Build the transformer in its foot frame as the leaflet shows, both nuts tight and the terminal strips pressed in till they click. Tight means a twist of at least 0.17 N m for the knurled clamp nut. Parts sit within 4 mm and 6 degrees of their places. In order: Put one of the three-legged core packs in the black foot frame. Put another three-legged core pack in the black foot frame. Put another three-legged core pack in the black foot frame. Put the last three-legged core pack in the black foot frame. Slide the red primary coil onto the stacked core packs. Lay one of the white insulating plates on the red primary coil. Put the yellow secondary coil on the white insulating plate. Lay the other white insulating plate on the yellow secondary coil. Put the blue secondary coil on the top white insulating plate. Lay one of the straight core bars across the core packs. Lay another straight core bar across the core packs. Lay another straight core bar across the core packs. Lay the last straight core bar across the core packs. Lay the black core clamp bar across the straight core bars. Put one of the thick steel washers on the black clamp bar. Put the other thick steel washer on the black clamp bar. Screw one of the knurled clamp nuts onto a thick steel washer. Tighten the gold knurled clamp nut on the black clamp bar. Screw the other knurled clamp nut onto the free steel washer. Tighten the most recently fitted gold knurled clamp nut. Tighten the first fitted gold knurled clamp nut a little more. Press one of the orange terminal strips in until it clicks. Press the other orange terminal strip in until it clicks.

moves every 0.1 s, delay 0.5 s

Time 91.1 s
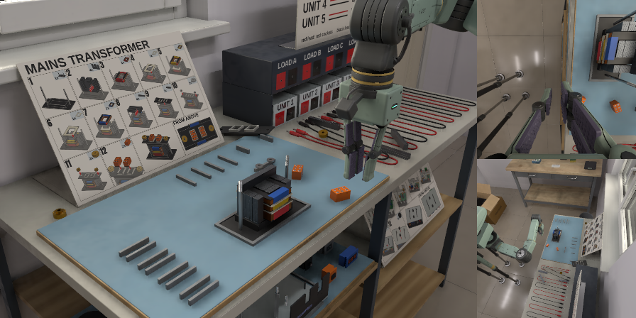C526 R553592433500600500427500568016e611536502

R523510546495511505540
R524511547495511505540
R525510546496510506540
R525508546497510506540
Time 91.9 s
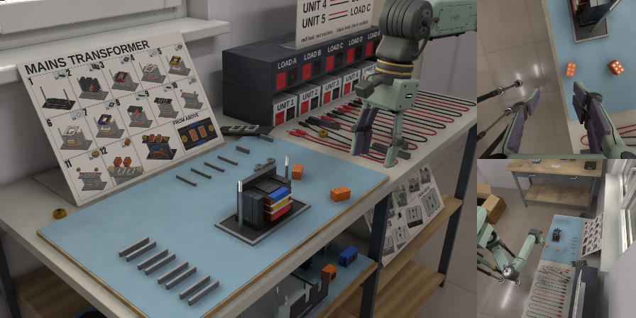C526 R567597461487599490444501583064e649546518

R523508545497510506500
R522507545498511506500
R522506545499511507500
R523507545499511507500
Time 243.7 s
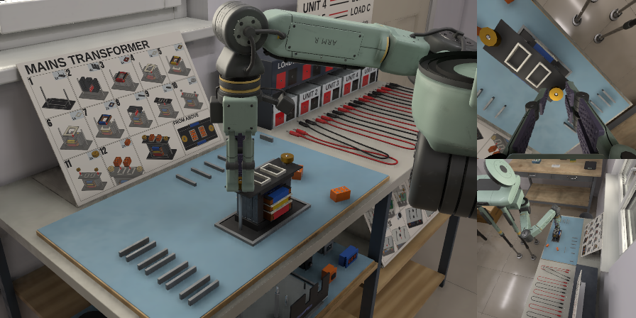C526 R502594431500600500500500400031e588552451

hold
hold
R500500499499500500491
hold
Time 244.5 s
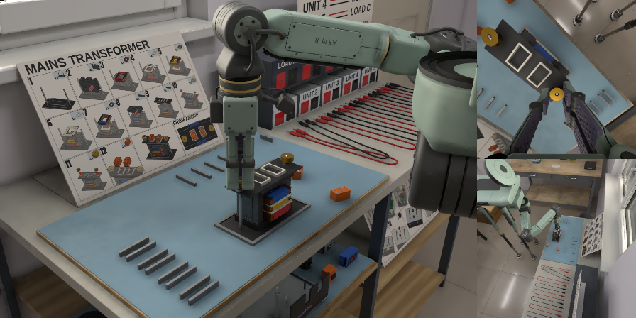C526 R502594432500600501500501400023e588552451

R499500499500557500500
R499500499500558500500
R499500499500557501500
R499500499500557501500e502487496
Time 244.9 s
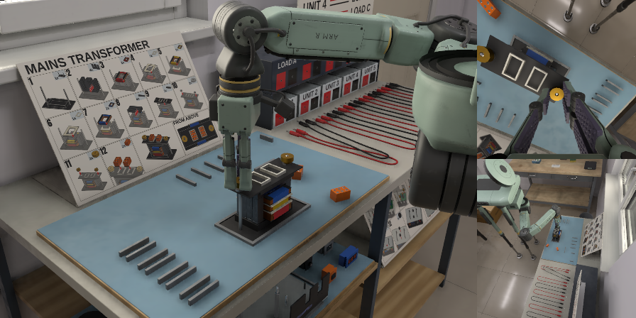C526 R502594432500600501469501405023e589547451

R499500500500557500500e501491498
R499500500500557500500
R499500499500557501500
R499500500501557501500
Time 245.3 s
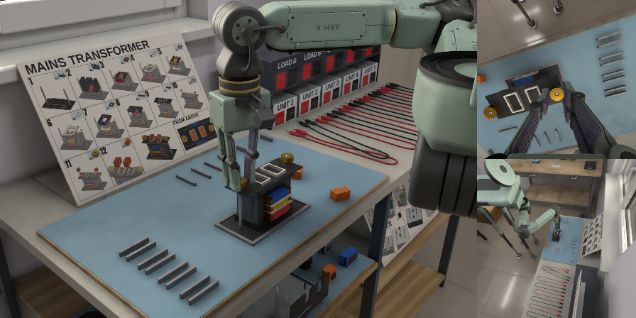C526 R502594432501600500409501459022e590538449

R499500500500556500500e500485495
R499500501500557500500e499497499
R499500501500557500500e500505502
R499500502501557500500
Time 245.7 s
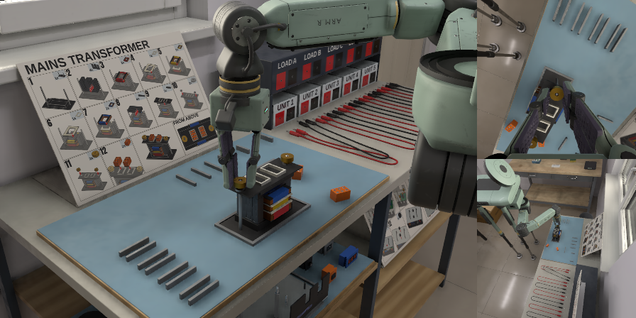C526 R502594432501600500409501541022e590532447

R500500501501555500500e500500500
R500500501501556500500e500502500
R500500501501556500500e500499499
R500500501501557500500e500500500
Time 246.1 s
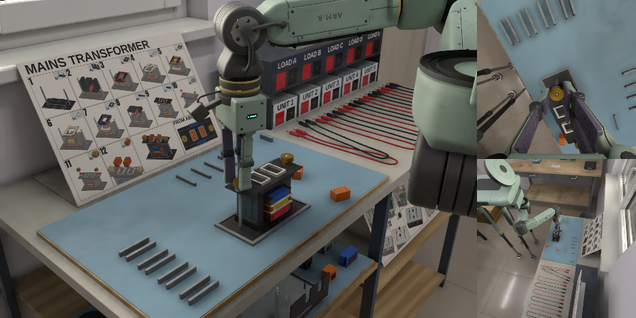C526 R502594431500600500470501595022e591527445

R500500501501557500500e500496499
R501501501501557500500e500500500
R501501501500557500500e500498499
R501501501500556499500e500502501
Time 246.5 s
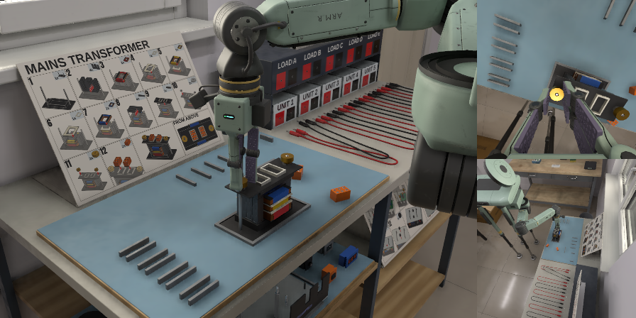C526 R502595431500600499549500587022e591527445

R501500501500556499500e499500500
R500500500500557500500e499493497
R500500500500557500500e499497499
R500500500500556499500e499497500
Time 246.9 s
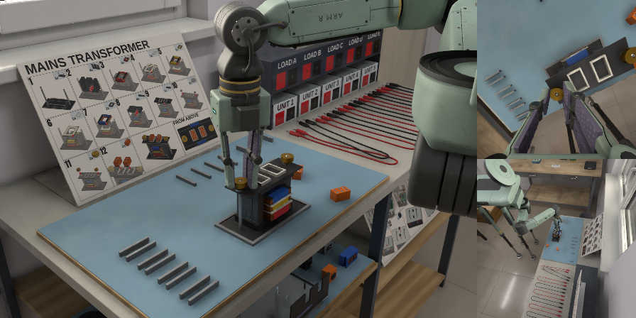C526 R502595431500600500598500521022e591527445

R500500500500544499500
R500500499500523500500
hold
hold
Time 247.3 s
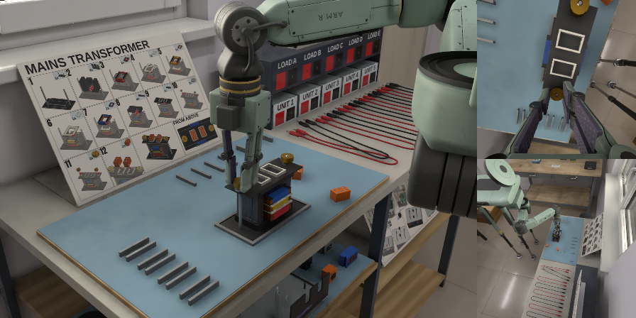C526 R502595432500600500581500441022e591526445

R500499500500499500515
R500499500500496500509
R500499500500477500500
R501500500500456500500e501520507
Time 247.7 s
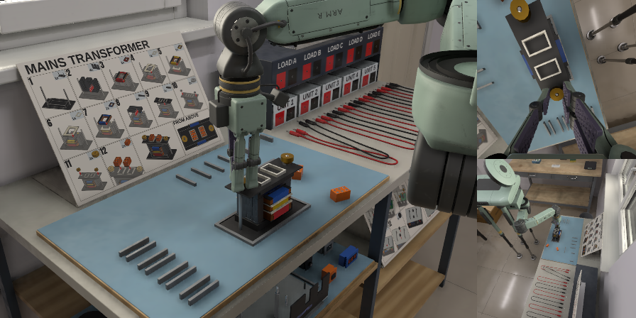C526 R502595432500600500542500409022e591524444

R501501500500445500500
R500501501500443500500
R500501500500444500500
R499500500500444500500
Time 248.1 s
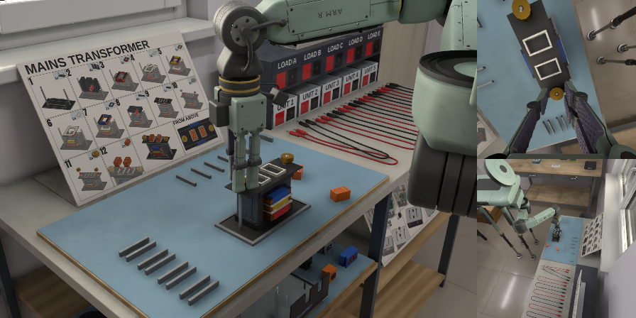C526 R502594432500600500548500412031e591524444

R500500500500444500500
R500500500500444500500e497520505
R500500500500444500500
R499500500500444500500
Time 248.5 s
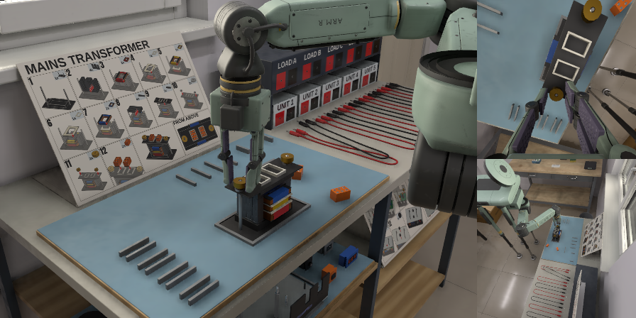C526 R502595432500600500596500473032e591532447

R500500499500443500500
R500500499500443500500
R500500500500444500500e499500500
R500500500500444500500
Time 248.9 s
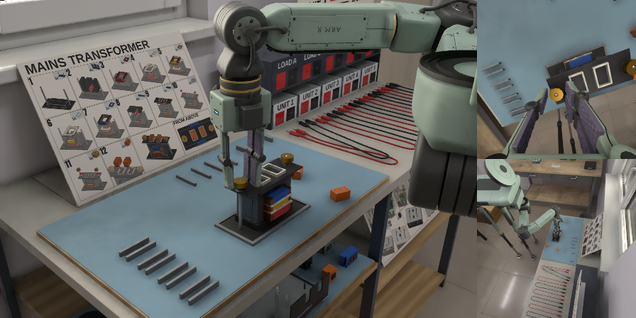C526 R502594432500600500585500553032e590540449

R500500501500444500500e499505501
R499500501500444500500e500497500
R500500500500444500500e501493499
R500499500500444500500
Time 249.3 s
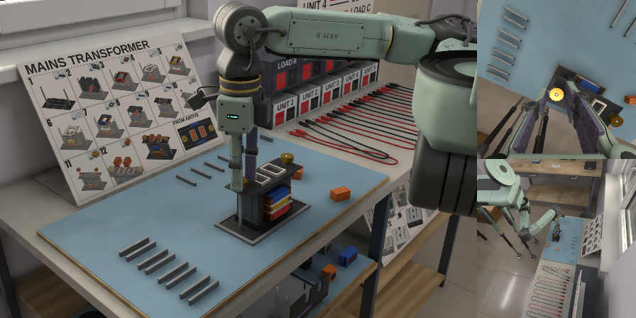C526 R502594431500600500517500599032e589546450

R500500500500444500500e499506501
R499500500500443500500e500497500
R500500500500444500500
R501501500500444500500e500507501
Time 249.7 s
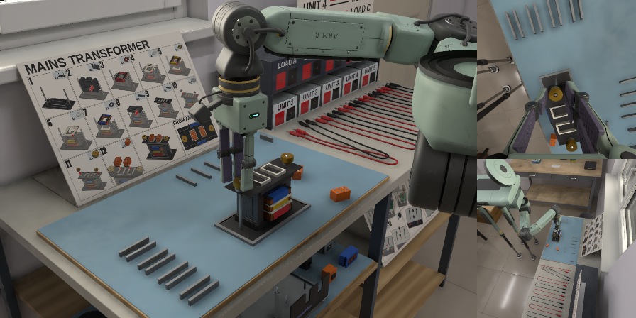C526 R501594432500600500438500579032e589546450

R500501500500445500500e502496499
R500500500500443500500e503494499
R501499500500444500500
R501500500500443500500
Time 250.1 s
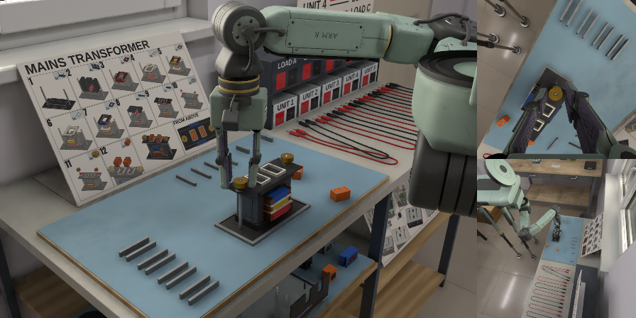C526 R501594432500600500400500507032e589546450

R500501500500443500500
R500501500500447500500
R500500500500468500500
R500500500500488500500
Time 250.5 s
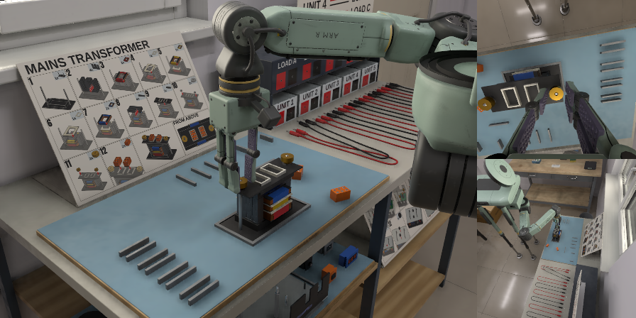C526 R502594432500600500427500431032e589546450

hold
R500500499500500500484
hold
hold
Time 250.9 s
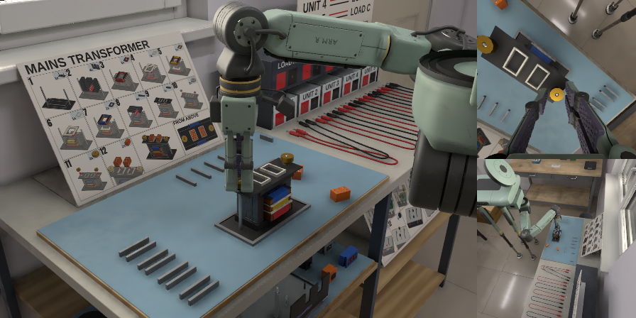C526 R502595432500600500497500400032e588552451

hold
hold
hold
R500500500500500500491
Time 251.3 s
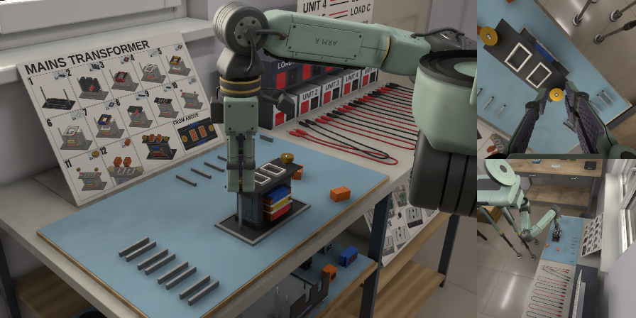C526 R502595432500600500501500400029e588552451

hold
R500500500500504500500
R500500500500523500500
R500500500500544500500
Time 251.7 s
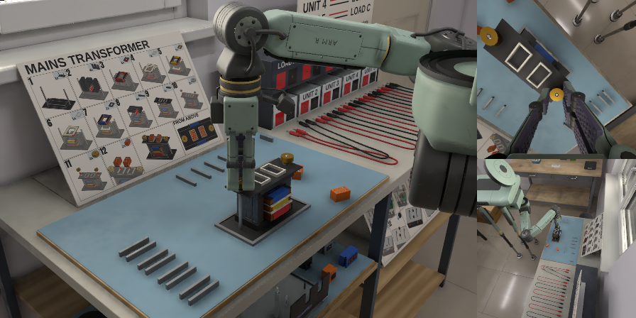C526 R502595432500600500501500400023e588552451

R500500500500554500500
R500500500500556500500
R500500500500556500500
R500500500500557500500
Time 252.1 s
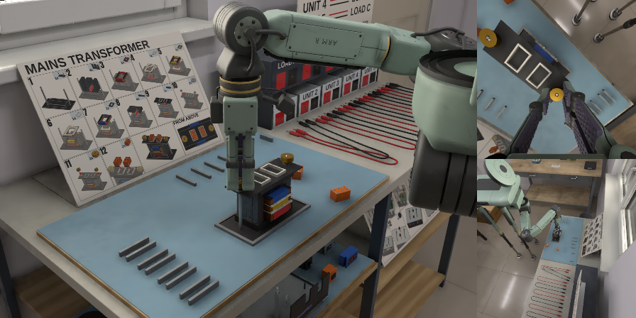C526 R502595432500600500495500400022e588552451

R500500500500556500500
R499500500500556500500
R500500501500556500500
R500499501500556500500
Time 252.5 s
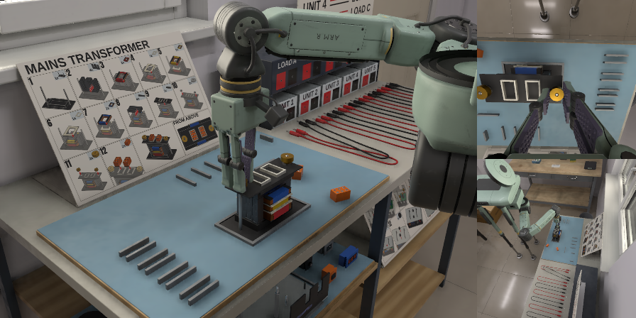C526 R502595432500600500426500433022e589547450

R500499501500558500500
R500499501500556500500e500477493
R500499501500557500500
R500499501500557499500
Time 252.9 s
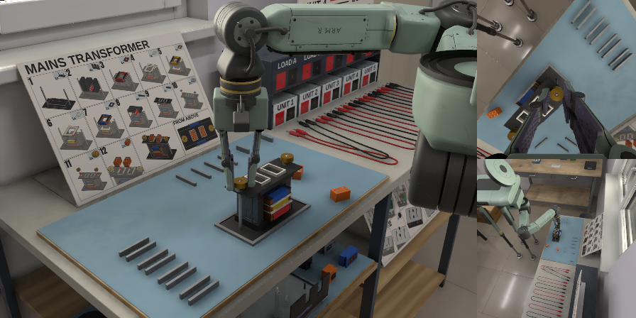C526 R502595432500600500400500509022e590540449

R500499501500557499500e498489497
R499499501501555500500e499498500
R500499501501555500500e499504501
R500499500500556500500e499501500
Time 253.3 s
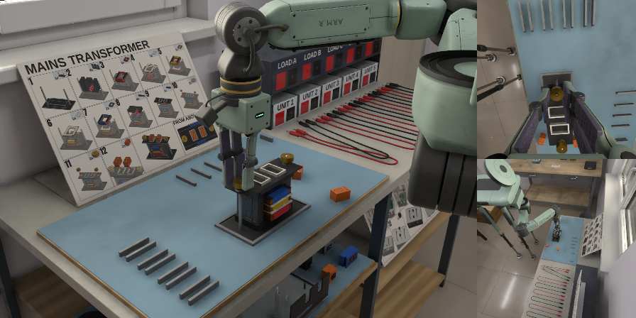C526 R502595431500600500441500580022e591532447

R500499500500556500500e500497499
R500499500500556500500e499502501
R500499500500557500500
R500499500500556500500e499498499
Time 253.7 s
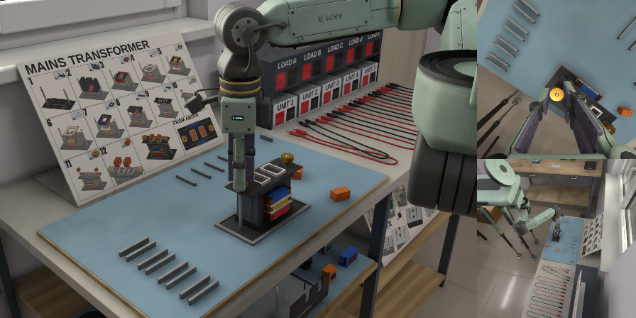C526 R502595431500600500520500598022e591527445

R501499500500556499500e500500500
R500499500500557499500e499498500
R500499500500556500500e499500500
R500499499500557500500e499496499
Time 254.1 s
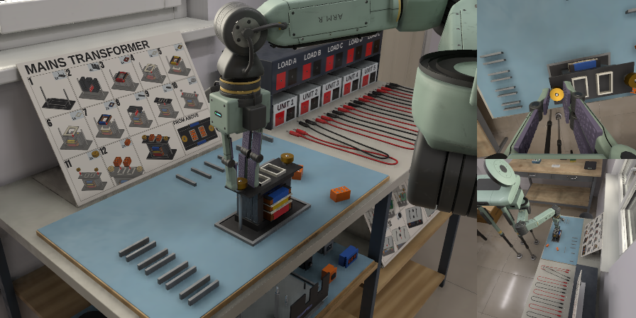C526 R502595431500600500586500550022e591528446

R501499499500556500500
R501499499500553500500
R501499499500534500500
hold
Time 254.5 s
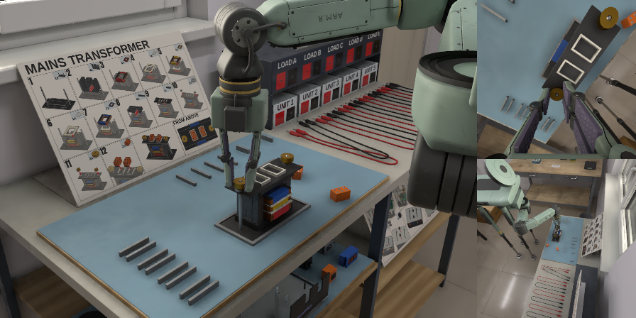C526 R502595432500600500595500470022e591527445

hold
hold
R501498499500500500515
R501497499500496500509
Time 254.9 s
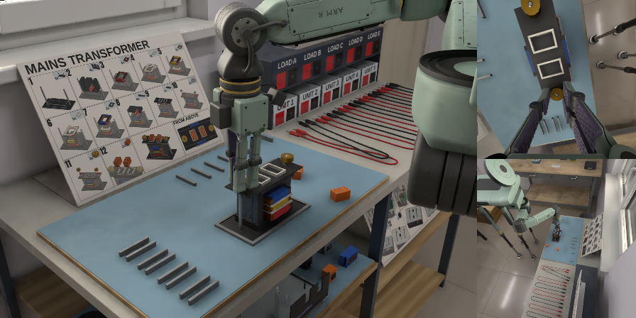C526 R502595432500600500548500412022e591522443

R501497499500476500500
R500500500500456500500e501520508
R500501501500445499500
R500501500500444499500
R500500500500444500500
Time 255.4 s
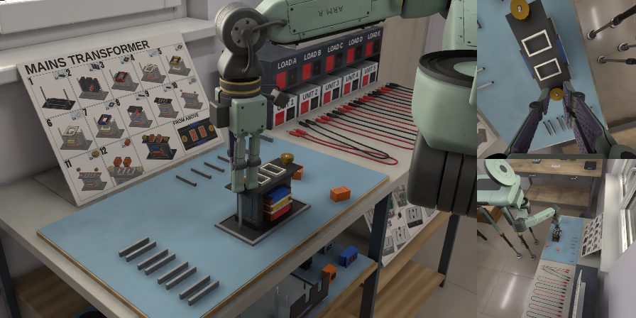C526 R502595432500600500543500410023e591520443

R500500500500444500500e500523507
R500500500500444500500
R500500500500444500500
R500500500500445500500
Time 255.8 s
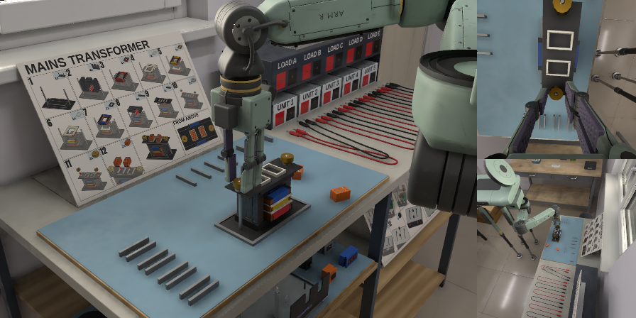C526 R502594432500600500584500446032e591527445

R499500500500443500500
R499500500500444500500
R500500500500443500500
R500500500500443500500
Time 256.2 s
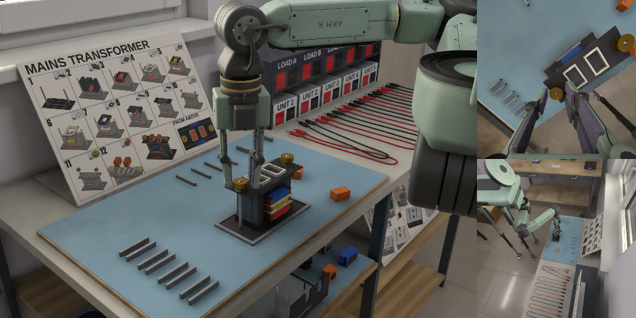C526 R502594432500600500597500526032e591536448

R499500500500445500500e498503501
R499500500500444500500e499498500
R500500500500443500500
R500500501500443500500e499500500
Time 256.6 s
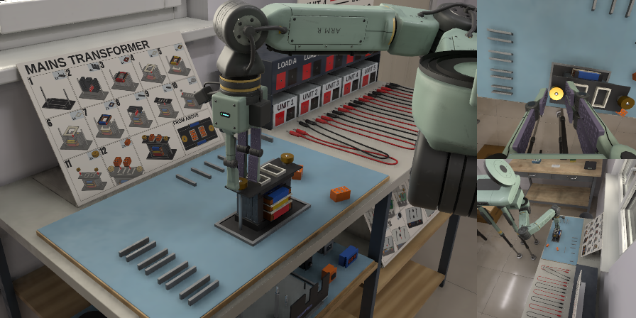C526 R502594432500600500547500588032e590543450

R500501501500444500500e500495499
R501500500500443500500
R501500500500443500500e499507501
R500500500500444500500e500495499
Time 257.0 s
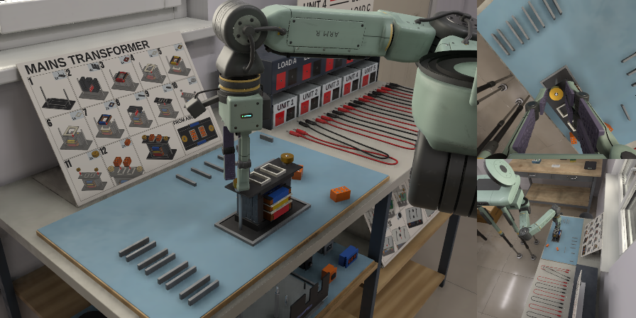C526 R502594432500600500467500594032e589545450

R500500500500445500500
R500499500500443500500e499503501
R500500500500444500500e499494499
R500501500500444500500
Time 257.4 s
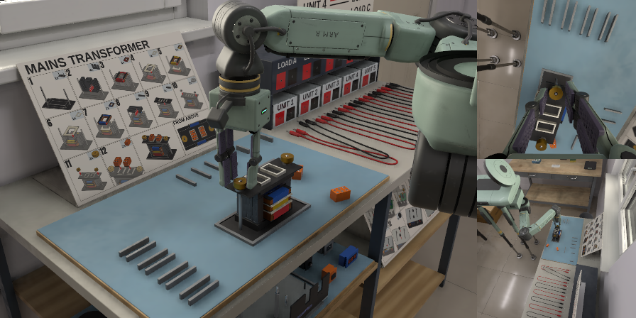C526 R502594432500600500407500538032e589546450

R500501500500444500500
R499500500500445500500
R500500500500448500500
R500500500500468500500
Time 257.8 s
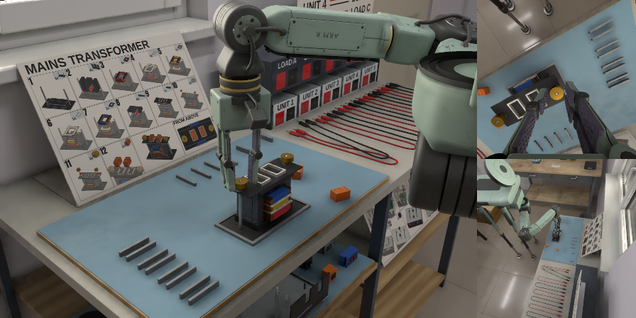C526 R502594432500600500410500457032e589547450

R500500500500487500500
hold
R500500500500500500484
hold
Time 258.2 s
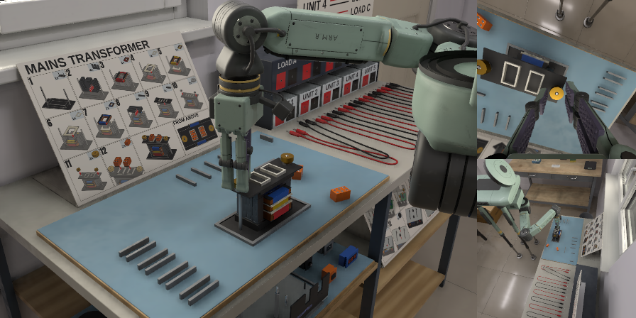C526 R502594432500600500472500404032e588549451

hold
hold
hold
hold
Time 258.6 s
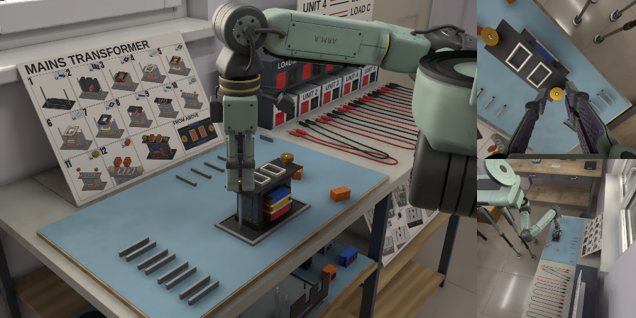C526 R502594432500600500501500400032e588551451

R500500500500500500491
hold
R500500500500504500500
R499500500500523500500
